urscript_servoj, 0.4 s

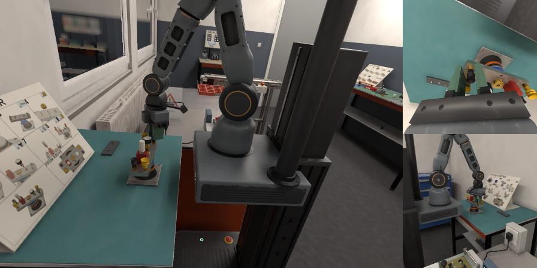R joints 16 11 144 0 25 134, 319 -73 118, 0 0 -100, -51 86 0, 22. Torso joints 553. Base. Camera 234 634 480, -10 -89 -44, -99 6 10
servoj([0.2727, 0.1935, 2.5171, -0.0045, 0.4297, 2.3348])
rq_move(195)
set_torso([0.553])
set_base([0.000, 0.000, 0.0000])

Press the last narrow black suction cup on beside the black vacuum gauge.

servoj([0.2729, 0.1523, 2.5179, -0.0033, 0.4709, 2.3337])
